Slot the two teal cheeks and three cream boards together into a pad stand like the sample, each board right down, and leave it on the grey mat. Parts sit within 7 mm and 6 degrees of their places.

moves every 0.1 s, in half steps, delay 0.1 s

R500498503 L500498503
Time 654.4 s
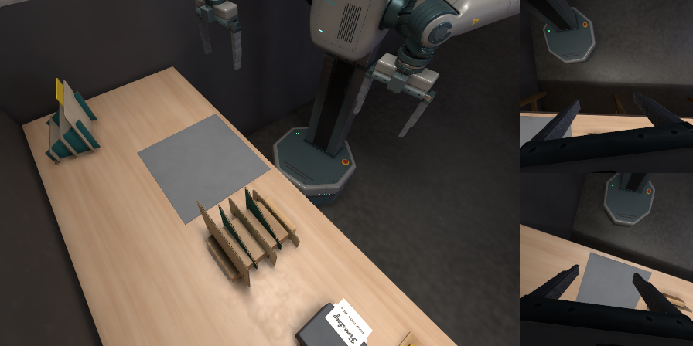C555 R473618451500600500576500435128e443570528 L589625386500600500576500435128e669531401

B502502499
B508507497
B517513494
B526519491
B533525488
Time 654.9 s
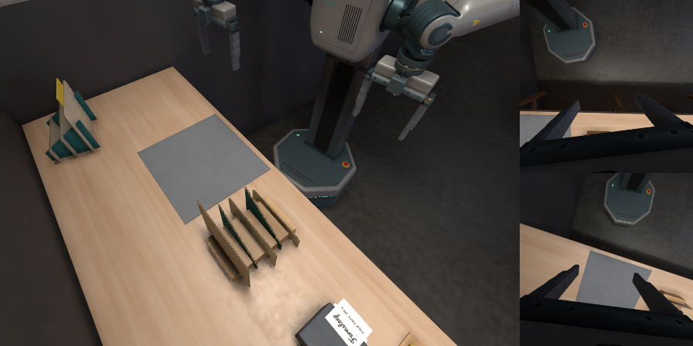C555 R471618447500600499575499434128e442570525 L587625381500600499575500434128e667531395

B539530486
B545534484
B549536482
B551538481
B552539481
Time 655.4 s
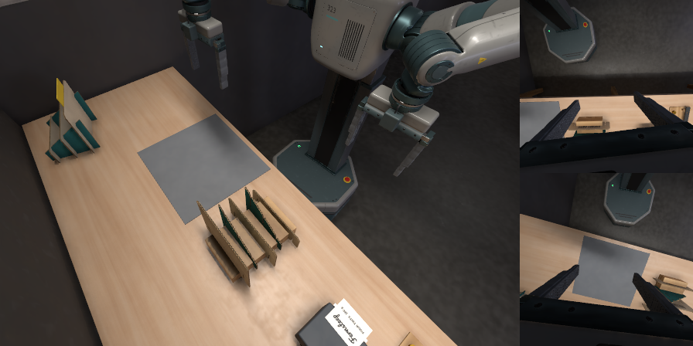C555 R463618421500600500570500429128e439570501 L574625348500600500570500429128e654531356

B553540481
B551539481
B548536482
B544533484
B539529486
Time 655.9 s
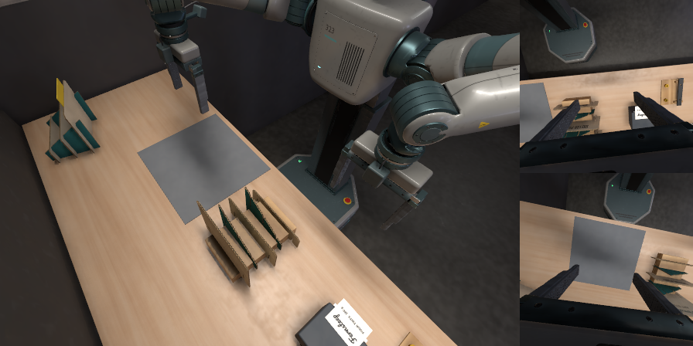C555 R453618397500600500565500424128e435570478 L558626316500600500565500424128e639531319

B532524488
B524518491
B516512494
B507506497
hold
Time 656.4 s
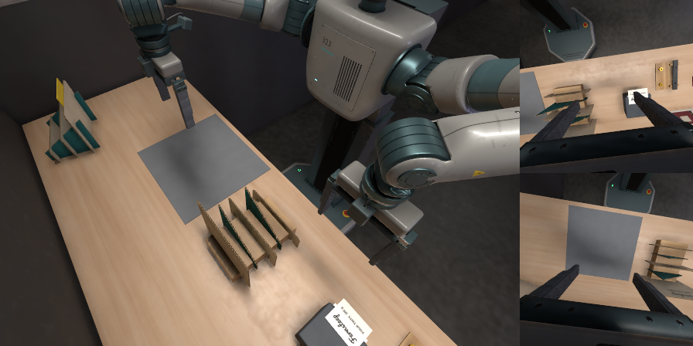C555 R448618387500600500563500422128e432570469 L550626302500600500563500422128e632531303

hold
hold
hold
hold
hold
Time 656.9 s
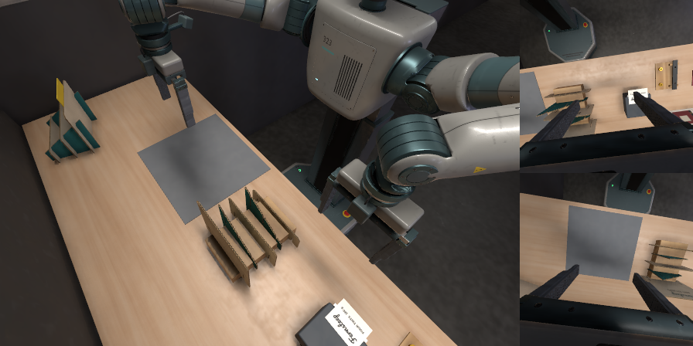C555 R448618387500600500563500422128e432570469 L551625303500600500563500422128e632531303

hold
hold
R502498504
hold
hold
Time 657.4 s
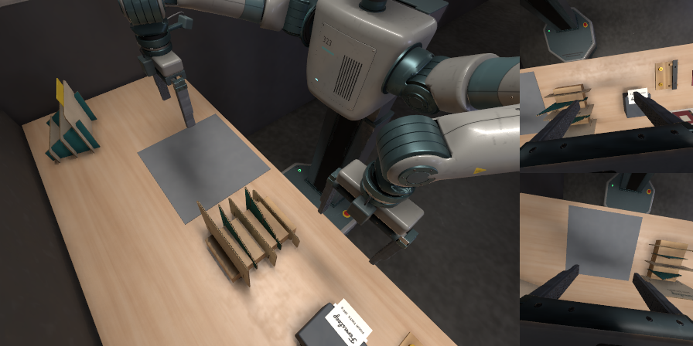C555 R448618387500600500563500422128e432570469 L551625303500600500563500422128e632531303

R505500489500506500460 L510490502502496501460
R512500476501514498460 L525478505503490502460
R519502455502526497460 L552458509508480503460
R526504438502538497460 L578442510511470505460
R532506425503544495460 L594432512513462506460
